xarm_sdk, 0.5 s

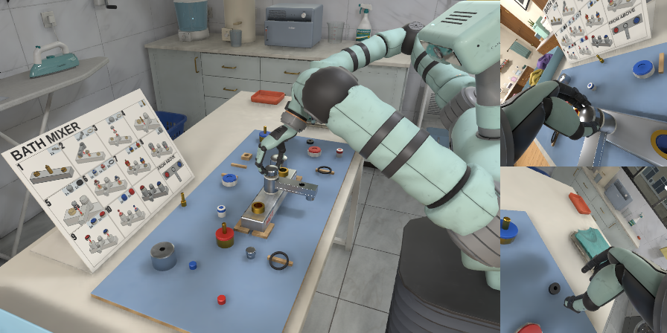R 541 -371 111, 0 0 -100, 31 -95 0, 33, tips 12 8 104, 12 70 106, 5 37 62. L 548 -3 116, 0 0 -100, -60 -80 0, 26, tips 14 -21 104, 20 -59 105, 5 -60 105. Base. Camera 264 759 587, 36 -79 -50, -92 -40 -3
right.set_servo_cartesian([540.9, -371.2, 110.8, -180.0, -0.1, 18.0])
right.set_gripper_position(343)
right.move_thumb(12.2, 8.5, 104.2)
right.move_index(12.2, 70.5, 105.7)
right.move_middle(5.4, 36.7, 62.1)
left.set_servo_cartesian([548.2, -3.3, 116.3, -179.7, 0.1, -37.2])
left.set_gripper_position(276)
left.move_thumb(14.2, -20.8, 104.2)
left.move_index(20.5, -58.7, 105.1)
left.move_middle(5.5, -60.4, 105.2)
base.move(0.0, 0.0, 0.0)

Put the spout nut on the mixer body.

right.set_servo_cartesian([540.7, -371.2, 110.8, -180.0, -0.1, 18.0])
right.set_gripper_position(346)
right.move_thumb(12.3, 8.8, 104.1)
right.move_index(12.3, 70.6, 105.7)
right.move_middle(5.5, 36.8, 61.3)
left.set_servo_cartesian([548.0, -4.3, 113.8, -180.1, 0.2, -40.0])
left.set_gripper_position(122)
left.move_thumb(14.4, -37.8, 99.2)
left.move_index(19.1, -50.4, 103.2)
left.move_middle(5.3, -49.9, 101.9)
base.move(0.0, -0.1, 0.0)
